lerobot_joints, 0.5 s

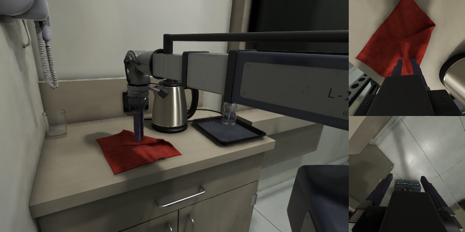R joints -18 161 209 0 -90 18, 783 65 40, 0 0 -100, 0 -100 0, 80. L joints 62 91 93 -1 -89 39, 325 692 40, 0 2 -100, 98 19 0, 26. Torso joints 709. Camera -216 395 328, 90 29 -34, 32 -95 3
{"right_j1.pos": -17.7, "right_j2.pos": 160.8, "right_j3.pos": 208.8, "right_j4.pos": 0.0, "right_j5.pos": -90.0, "right_j6.pos": 17.7, "right_grip.pos": 100, "left_j1.pos": 61.9, "left_j2.pos": 91.0, "left_j3.pos": 93.0, "left_j4.pos": -0.6, "left_j5.pos": -88.9, "left_j6.pos": 38.8, "left_grip.pos": 32, "t1.pos": 709.0}

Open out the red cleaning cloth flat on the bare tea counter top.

{"right_j1.pos": -17.7, "right_j2.pos": 161.1, "right_j3.pos": 209.2, "right_j4.pos": 0.0, "right_j5.pos": -90.0, "right_j6.pos": 17.7, "right_grip.pos": 100, "left_j1.pos": 63.3, "left_j2.pos": 96.6, "left_j3.pos": 98.6, "left_j4.pos": 0.7, "left_j5.pos": -89.3, "left_j6.pos": 44.4, "left_grip.pos": 32, "t1.pos": 708.2}
